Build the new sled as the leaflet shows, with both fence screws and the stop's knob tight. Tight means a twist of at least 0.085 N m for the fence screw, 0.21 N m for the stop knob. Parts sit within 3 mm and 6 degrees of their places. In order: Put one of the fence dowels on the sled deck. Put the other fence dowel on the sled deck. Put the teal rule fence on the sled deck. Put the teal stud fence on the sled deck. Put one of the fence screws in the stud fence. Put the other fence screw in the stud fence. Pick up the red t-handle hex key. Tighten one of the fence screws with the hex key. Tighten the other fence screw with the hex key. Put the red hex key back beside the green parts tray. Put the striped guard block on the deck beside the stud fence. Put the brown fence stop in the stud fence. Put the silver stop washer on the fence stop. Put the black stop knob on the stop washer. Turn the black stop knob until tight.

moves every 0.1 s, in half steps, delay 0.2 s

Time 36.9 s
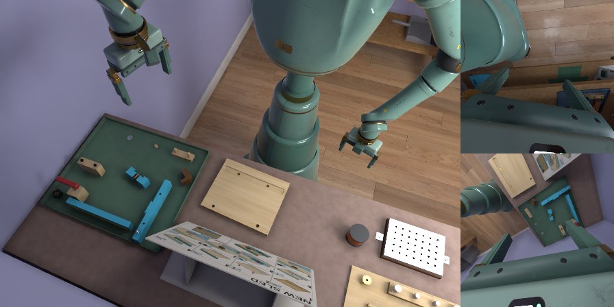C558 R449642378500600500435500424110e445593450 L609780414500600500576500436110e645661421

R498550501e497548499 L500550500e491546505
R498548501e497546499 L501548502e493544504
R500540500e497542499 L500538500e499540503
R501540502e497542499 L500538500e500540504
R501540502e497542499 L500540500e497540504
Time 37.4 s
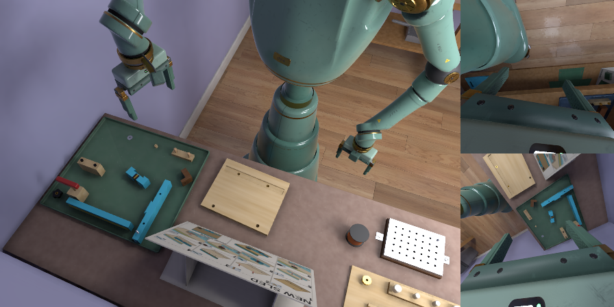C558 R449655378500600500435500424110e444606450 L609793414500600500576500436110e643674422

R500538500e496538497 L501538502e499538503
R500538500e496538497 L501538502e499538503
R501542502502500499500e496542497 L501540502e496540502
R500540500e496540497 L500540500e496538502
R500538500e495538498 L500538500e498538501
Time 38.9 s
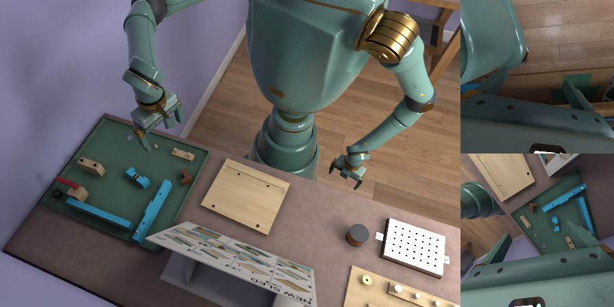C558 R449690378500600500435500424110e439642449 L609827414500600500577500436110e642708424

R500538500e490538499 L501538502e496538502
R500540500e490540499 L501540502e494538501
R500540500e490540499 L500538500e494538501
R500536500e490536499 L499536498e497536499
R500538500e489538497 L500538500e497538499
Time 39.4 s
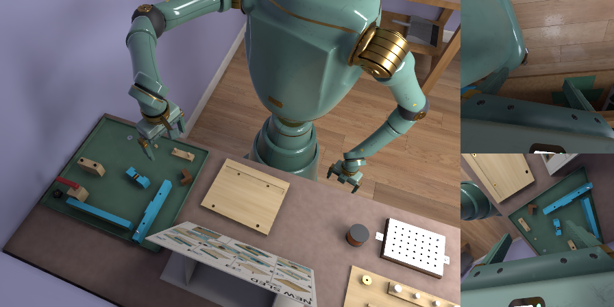C558 R449701378500600500435500424110e437653449 L610839414500600500577500436110e640719424

R500540500e487540498 L500540500e496538500
R501540502e487538498 L501538502e496538500
R501540502e487538498 L501540502e494538501
R500540500e487540498 L500542500e493540499
R500540500e487540498 L499540498e493538499
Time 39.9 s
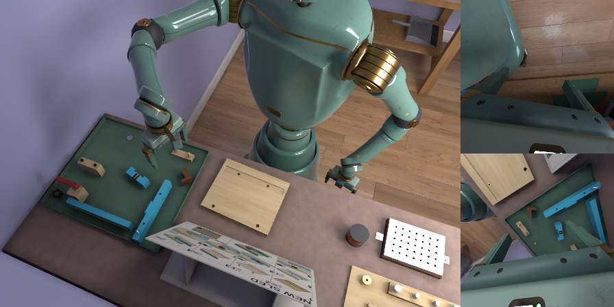C558 R449712378500600500435500424110e433664448 L610850414500600500576500436110e639729424

R500538500e487536498 L500538500e494536501
R501536502e487536498 L501538502e494536501
R501536502e486536496 L500538500e494536501
R500538500e486536496 L499538498e494536501
R500534500e486534496 L500534500e496534502
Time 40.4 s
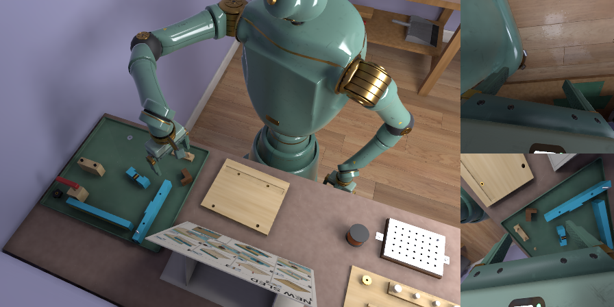C558 R449722378500600500435500424110e430672448 L610860414500600500576500436110e638738424

R501528502e486528496 L500528500e501530502
R501520502e489520497 L499522498e499524503
R501512502e493512499 L499516498e497516504
R501506502 L498510501e495510503
Le495504503
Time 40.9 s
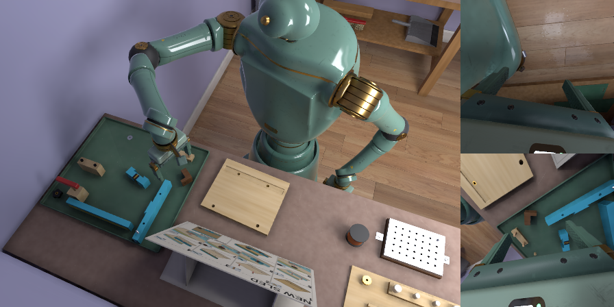C558 R449729378500600500435500424110e427681447 L609868413500600500576500436110e637746424

hold
hold
R500500500
L500500500
R502504508498500501460
R505516522498504501460
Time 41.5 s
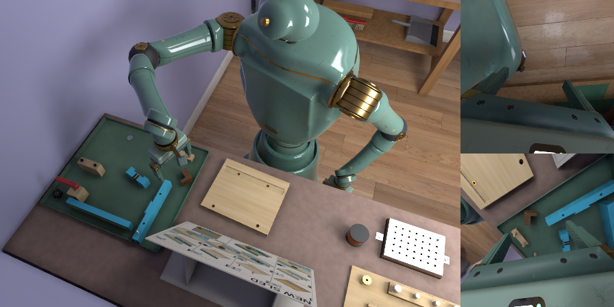C558 R449730378500600500435500424110e427681447 L609868413500600500576500436110e636747425

R509526545500510500460
R514530576500516500460
R518532595500520500464
R518542595500520500500
R515550578502518499500
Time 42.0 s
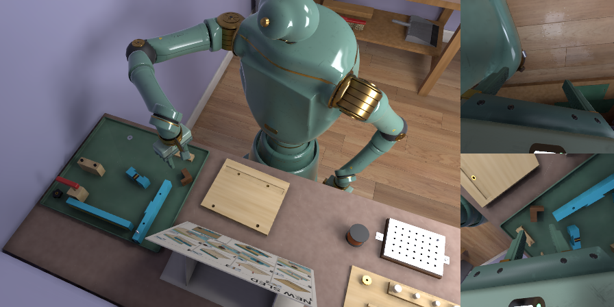C558 R451735388499600499430499428033e422683455 L609869413500600500576500436110e636747425

R511546549502512499500
R506534524
R503518510
hold
hold
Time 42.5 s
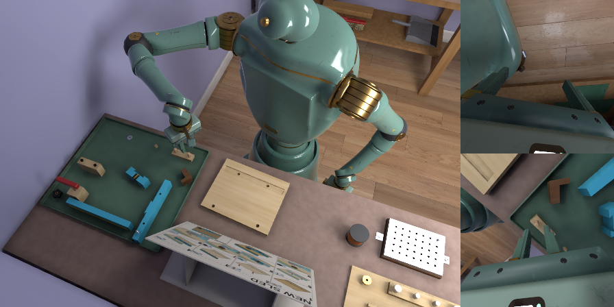C558 R455746405499600499421499438026e418688468 L609868413500600500576500436110e636747425

R498518501
R498536501501500497500
R500538500
R500532500
R501528502
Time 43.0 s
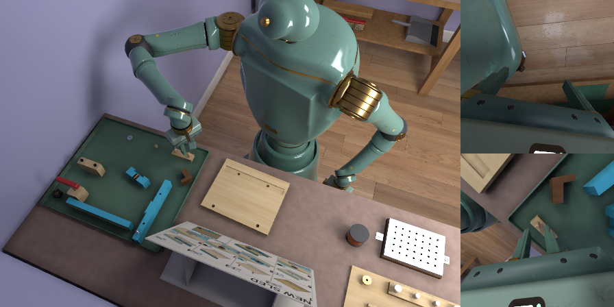C558 R454751406500600500421500438026e417691468 L609869413500600500576500436110e636747425

R501524502
R500514500
hold
hold
R501498502500500500474
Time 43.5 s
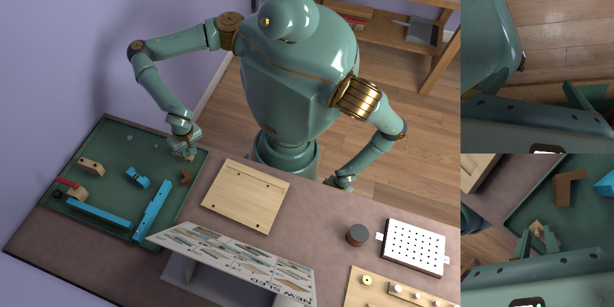C558 R454758406501600500421500438026e418696468 L609869413500600500576500436110e636747425

hold
R500500500
hold
hold
hold
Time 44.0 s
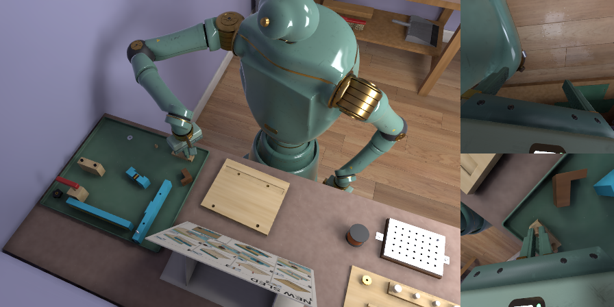C558 R454758406501600500421500438008e418696468 L609869413500600500576500436110e636747425

R500490500
R500480500
R500474500
R502470495
R514464472500502500500
R529460441
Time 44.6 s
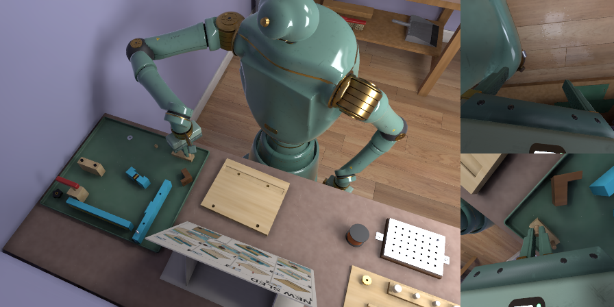C558 R454754406501600500421500438008e418692468 L609869413500600500576500436110e636747425

R545470412501504502500
R556482394
R559494386498504501500
R556504385497506499500
R553512389
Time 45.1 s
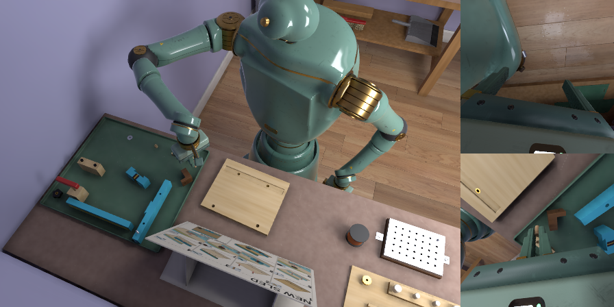C558 R463746387500600501420501440008e425687448 L609869413500600500576500436110e636747425

R547516399496504500500
R535522426
R522526456
R508518482
hold
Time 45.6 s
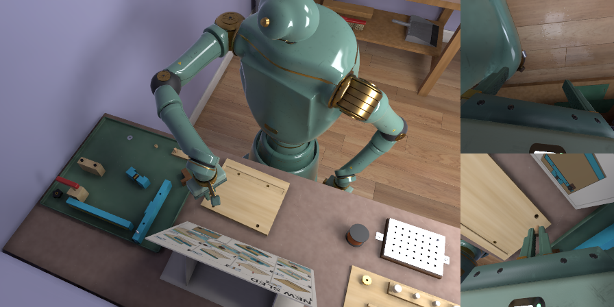C558 R476750359500600501417501444008e446690425 L609869413500600500576500436110e636747425

hold
hold
hold
R501502502501502502500
R501506502
R501508502
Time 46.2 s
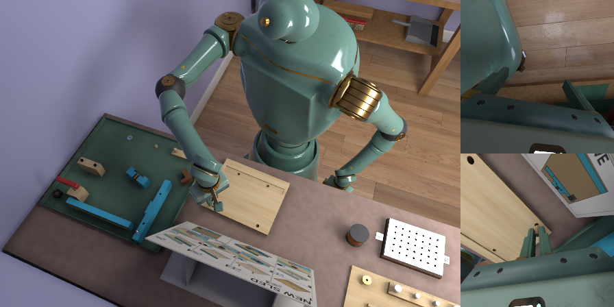C558 R477752357500600500417500444008e448692423 L609869413500600500576500436110e636747425

R498508501
R498508501
R500508500
R501506502
R501506502
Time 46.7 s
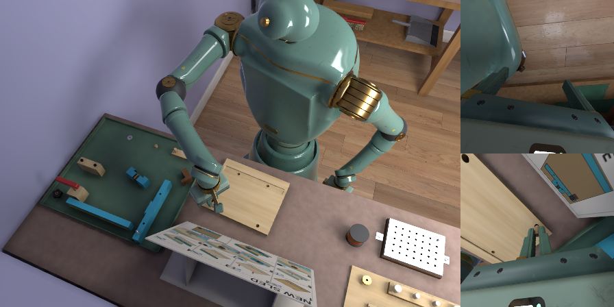C558 R477754357499600500417500444008e448693423 L609869413500600500576500436110e636747425

hold
R500504500
R500506500
R500508500
R500508500
